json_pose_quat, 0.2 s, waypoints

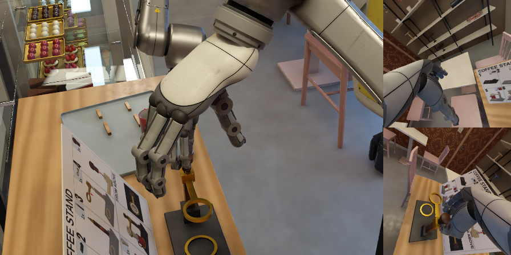R 475 -245 196, 0 0 -100, 77 64 0, 32, tips 15 26 134, 25 74 135, 6 75 135, -11 44 67. L 663 93 506, 0 0 -100, -100 0 0, 104, tips 9 10 133, 25 -112 135, 7 -113 135, -11 -113 131. Base. Camera 921 519 899, -42 -69 -58, -83 56 -7
{"right": {"position": [0.475, -0.245, 0.196], "rotation": [0.001, -0.423, -0.906, -0.001], "gripper": 0.032, "thumb": [0.015, 0.026, 0.134], "index": [0.025, 0.074, 0.135], "middle": [0.006, 0.075, 0.135], "ring": [-0.011, 0.044, 0.067]}, "left": {"position": [0.663, 0.093, 0.506], "rotation": [0.000, -0.707, 0.707, 0.001], "gripper": 0.104, "thumb": [0.009, 0.010, 0.133], "index": [0.025, -0.112, 0.135], "middle": [0.007, -0.113, 0.135], "ring": [-0.011, -0.113, 0.131]}, "base": [0.000, 0.000, 0.000]}

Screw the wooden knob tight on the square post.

{"right": {"position": [0.474, -0.245, 0.196], "gripper": 0.034, "index": [0.025, 0.076, 0.136], "middle": [0.006, 0.076, 0.135], "ring": [-0.011, 0.044, 0.071]}, "left": {"position": [0.663, 0.093, 0.505]}}
